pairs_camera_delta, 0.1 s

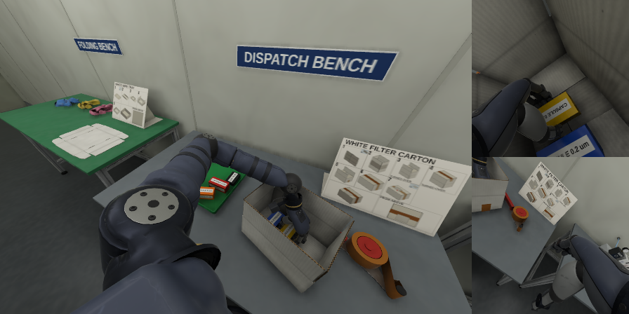R 488 358 17, 0 77 64, 39 -59 71, 96, tips 15 -12 123, 21 105 124, 4 107 125, -12 106 121, -28 104 102. L 198 296 607, -21 70 68, -64 -63 44, 40, tips 15 -17 124, 21 -72 125, 4 -72 125, -13 -72 122, -28 -70 109. Base. Head 53 39. Camera 1415, 0 -77 -63

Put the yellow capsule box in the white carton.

R: position x=+0 y=+0 z=+0 thumb thumb_x=+0 thumb_y=+0 thumb_z=+0 index index_x=+0 index_y=+0 index_z=+0 middle middle_x=+0 middle_y=+0 middle_z=+0 ring ring_x=+0 ring_y=+0 ring_z=+0 little little_x=+0 little_y=+0 little_z=+0 | L: position x=+0 y=+0 z=+0 grip=-1 thumb thumb_x=+0 thumb_y=+1 thumb_z=+0 index index_x=+0 index_y=-1 index_z=+0 middle middle_x=+0 middle_y=-1 middle_z=+0 ring ring_x=+0 ring_y=-1 ring_z=+0 little little_x=+0 little_y=-1 little_z=+0 | base forward=+0 left=+0 turn_left=+0.0 | head pan=-0.1 tilt=+0.0
